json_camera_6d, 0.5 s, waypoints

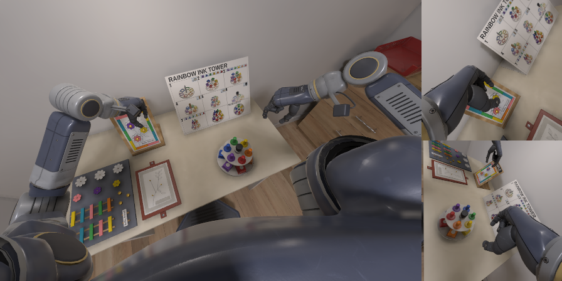R 228 -81 507, -4 48 88, -94 -31 12, 27, tips 15 18 125, 15 76 126, 6 43 74, -10 40 65, -21 40 59. L -267 -79 551, 0 49 87, -16 86 -49, 18, tips 15 -24 125, 15 -71 126, 6 -43 74, -10 -40 66, -21 -39 59. Base. Head -15 60. Camera 662, 0 -50 -87
{"right": {"position": [0.228, -0.081, 0.507], "rotation": [-0.332, 0.819, -0.467, -0.942, -0.312, 0.123], "gripper": 0.027, "thumb": [0.015, 0.018, 0.125], "index": [0.015, 0.076, 0.126], "middle": [0.006, 0.043, 0.074], "ring": [-0.010, 0.040, 0.065], "little": [-0.021, 0.040, 0.059]}, "left": {"position": [-0.267, -0.079, 0.551], "rotation": [0.987, 0.142, -0.080, -0.164, 0.858, -0.487], "gripper": 0.018, "thumb": [0.015, -0.024, 0.125], "index": [0.015, -0.071, 0.126], "middle": [0.006, -0.043, 0.074], "ring": [-0.010, -0.040, 0.066], "little": [-0.021, -0.039, 0.059]}, "base": [0.000, 0.000, 0.000], "head": [-0.268, 1.047]}

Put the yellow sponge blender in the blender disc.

{"right": {"position": [0.301, -0.072, 0.525], "rotation": [-0.500, 0.755, -0.425, -0.866, -0.439, 0.239], "gripper": 0.027, "thumb": [0.015, 0.018, 0.124], "index": [0.015, 0.076, 0.126], "middle": [0.006, 0.043, 0.074], "ring": [-0.010, 0.040, 0.066], "little": [-0.021, 0.039, 0.060]}, "left": {"position": [-0.267, -0.079, 0.551], "rotation": [0.987, 0.142, -0.081, -0.163, 0.858, -0.486], "gripper": 0.018, "thumb": [0.015, -0.024, 0.125], "index": [0.015, -0.070, 0.126], "middle": [0.006, -0.043, 0.074], "ring": [-0.010, -0.040, 0.066], "little": [-0.021, -0.039, 0.059]}, "base": [0.000, 0.000, 0.000], "head": [-0.267, 1.046]}
